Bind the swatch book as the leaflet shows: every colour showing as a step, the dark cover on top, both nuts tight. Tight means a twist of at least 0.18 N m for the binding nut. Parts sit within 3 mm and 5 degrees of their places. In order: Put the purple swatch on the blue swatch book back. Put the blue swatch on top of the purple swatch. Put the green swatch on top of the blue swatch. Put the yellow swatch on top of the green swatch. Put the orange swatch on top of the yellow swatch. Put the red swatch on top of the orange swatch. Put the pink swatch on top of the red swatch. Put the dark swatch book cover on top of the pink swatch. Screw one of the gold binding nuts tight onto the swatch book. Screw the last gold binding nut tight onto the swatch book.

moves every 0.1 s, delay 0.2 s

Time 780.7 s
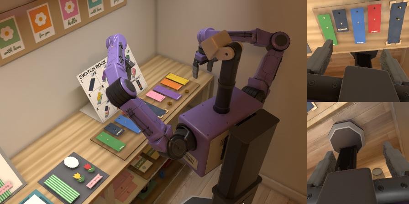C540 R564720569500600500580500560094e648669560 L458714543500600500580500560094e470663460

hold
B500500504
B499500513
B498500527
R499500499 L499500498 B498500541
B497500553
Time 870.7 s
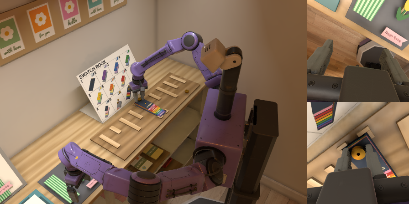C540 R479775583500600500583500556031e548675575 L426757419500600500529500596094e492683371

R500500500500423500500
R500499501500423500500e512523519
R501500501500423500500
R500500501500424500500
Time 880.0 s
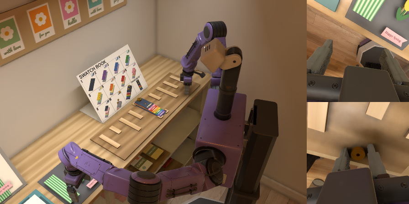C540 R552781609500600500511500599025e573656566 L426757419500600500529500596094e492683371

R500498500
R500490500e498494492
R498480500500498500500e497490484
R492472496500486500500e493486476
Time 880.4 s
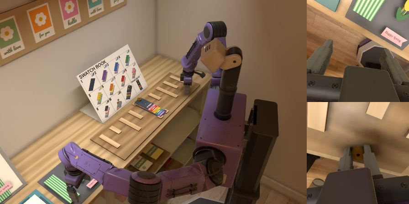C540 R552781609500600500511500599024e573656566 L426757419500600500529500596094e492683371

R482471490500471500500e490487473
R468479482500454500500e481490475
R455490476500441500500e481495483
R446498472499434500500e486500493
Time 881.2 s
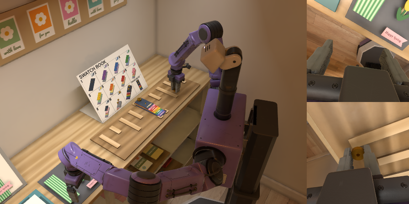C540 R531771598501600500425501566024e565652555 L426757419500600500529500596094e492683371

R441499470500430501500e492513519
R442500469499430501500e489516521
R443500470499430501500
R447501472499430501500
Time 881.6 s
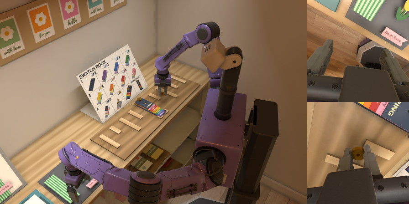C540 R513770589501600500400501500024e563655560 L426757419500600500529500596094e492683371

R452502475499432501500
R463506481499440501500e488527526
R474509488500451501500
R486508494500469501500
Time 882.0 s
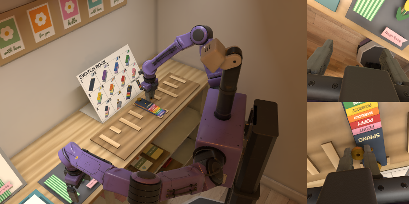C540 R493771579501600500440500420024e558662567 L426757419500600500529500596094e492683371

R494505498
R498501499500495500500
hold
R501500500500500500500
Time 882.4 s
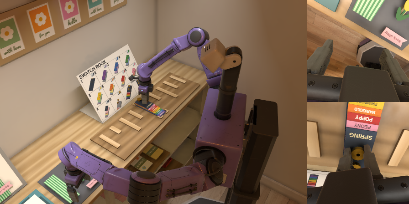C540 R488773577500600500471500404024e555668573 L426757419500600500529500596094e492683371

hold
hold
hold
R500500500
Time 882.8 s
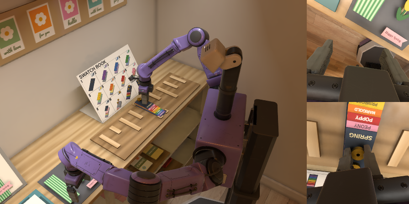C540 R488774577500600500472500404024e555668573 L426757419500600500529500596094e492683371

R499501500
R499503500
R500504500
R500504500
hold
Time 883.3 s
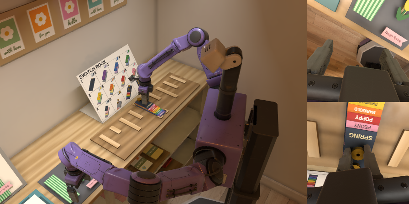C540 R488774577500600500472500404024e555668573 L426757419500600500529500596094e492683371

hold
hold
R500501500499525500500
R500501500499550500500
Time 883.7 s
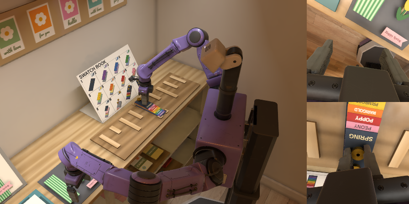C540 R488775577500600500472501404024e554668573 L426757419500600500529500596094e492683371

R501501500500570500500
R501501501500575500500
R501500501500576500500
R501500501500577499500
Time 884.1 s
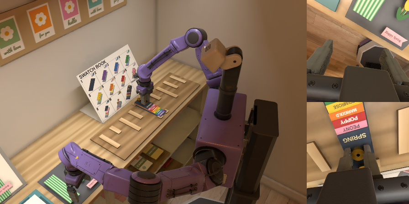C540 R488775577500600500426500433024e551666568 L426757419500600500529500596094e492683371

R500500500500577499500
R500500500500577499500
R500500500501576499500e479496463
R500500501501576499500
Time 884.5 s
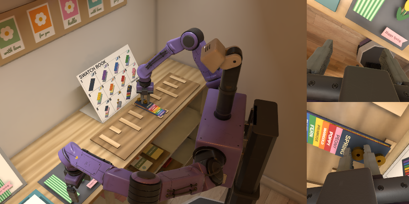C540 R488775577500600499400500506024e545662557 L426757419500600500529500596094e492683371

R500500501501576499500
R500500500500577500500
R500500500500577500500
R500500500500577499500e482507467
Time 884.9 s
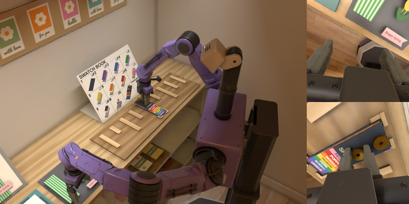C540 R488775577500600499442500582023e539661546 L426757419500600500529500596094e492683371

R500500500500576499500
R500500500500576499500
R500500500500576500500
R500500500500576500500e490508481
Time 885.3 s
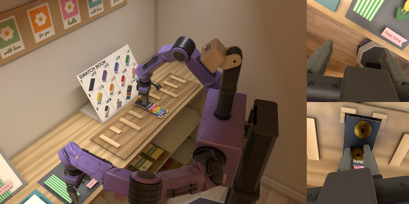C540 R488775577500600500539500592023e533662535 L426757419500600500529500596094e492683371

R500500500500576500500e494505490
R500500500500576500500e498502497
R500500500500577500500e500500501
R500500500500577500500e500500501
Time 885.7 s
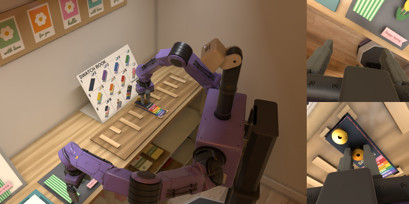C540 R488775577500600500592500538023e529665528 L426757419500600500529500596094e492683371

R500500500500577500500e499501499
R500500500500573500500e500501500
R500500500500552500500
R500500500500528500500
